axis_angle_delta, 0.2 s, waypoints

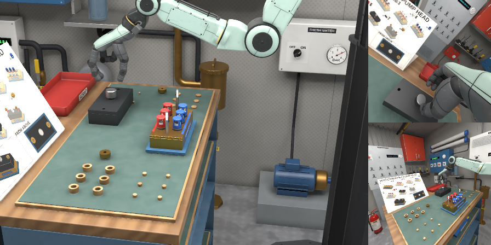R 684 -141 136, 1 0 -100, 95 -32 0, 48, tips 19 23 149, 31 90 150, 8 89 150, -13 49 80. Base. Camera 672 1443 720, -12 -90 -43, -99 13 1

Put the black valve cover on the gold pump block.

position: 0.0 -0.1 -1.9; rotation: -0.85 -0.46 -0.24 0.9; gripper: 4.5; thumb: 0.0 0.2 0.0; index: 0.0 -0.2 0.0; middle: 0.0 -0.1 0.0; ring: 0.0 -0.1 0.0
